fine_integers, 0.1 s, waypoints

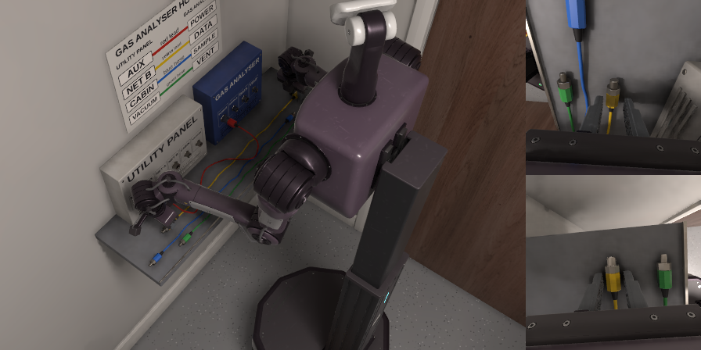R 473 -431 14, 0 -24 -97, -100 -1 1, 28. L 463 245 33, 0 -24 -97, 100 2 0, 28. Base. Camera -293 791 1531, 35 -47 -81, -79 -61 1
47295,-43122,1432,21036,-20777,2516,2813,46315,24478,3282,20721,21135,-2554,2821,0,0,0

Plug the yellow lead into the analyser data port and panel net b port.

47393,-43173,1476,21063,-20811,2525,13,46340,24579,3307,20771,21102,-2585,2821,-34,23,6
